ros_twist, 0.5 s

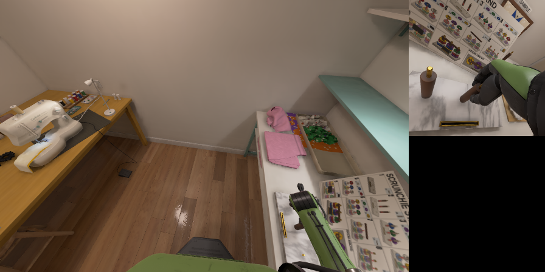R 280 -438 868, 0 -2 -100, -42 -91 2, 19, tips 14 27 125, 24 62 125, 6 60 125, -10 43 56. Base. Head 5 48. Camera 129 7 1584, 67 6 -74, 9 -100 0

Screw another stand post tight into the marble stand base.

twist: {linear: {x: 0.000, y: 0.001, z: 0.001}, angular: {x: 0.00, y: 0.00, z: 0.00}}
gripper: {position: 0.040}
thumb: {thumb_x: 0.001, thumb_y: -0.019, thumb_z: -0.001}
index: {index_x: 0.000, index_y: 0.019, index_z: 0.000}
middle: {middle_x: 0.000, middle_y: 0.023, middle_z: 0.000}
ring: {ring_x: 0.000, ring_y: -0.001, ring_z: 0.010}
cmd_vel: {linear: {x: 0.000, y: 0.000}, angular: {z: 0.000}}
head: {pan: 0.00, tilt: 0.00}
